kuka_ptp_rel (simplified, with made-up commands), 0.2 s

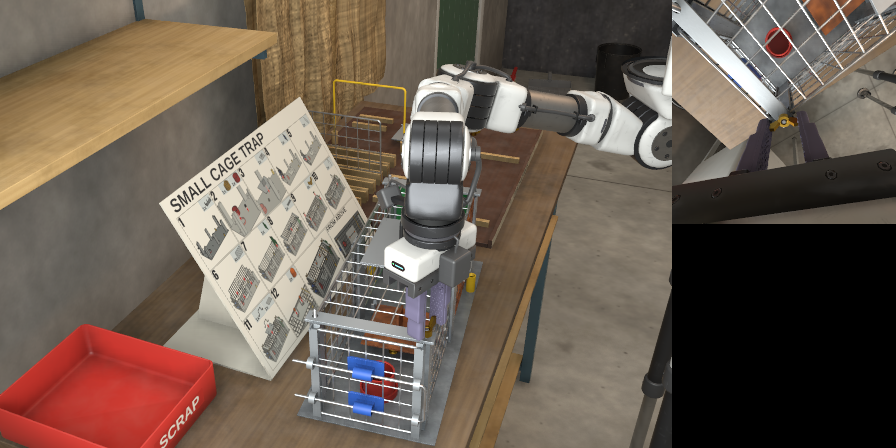R joints -32 105 -84 72 -77 101 -52, 449 564 182, 0 0 -100, -37 -93 0, 31. Torso joints 574. Base. Camera 258 1240 732, 36 -78 -51, -91 -40 -2

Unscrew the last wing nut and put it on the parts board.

PTP_REL {A1 -0.06, A2 -0.72, A3 1.06, A4 0.13, A5 -1.06, A6 0.72, A7 -21.99}
GRIP(0.0)
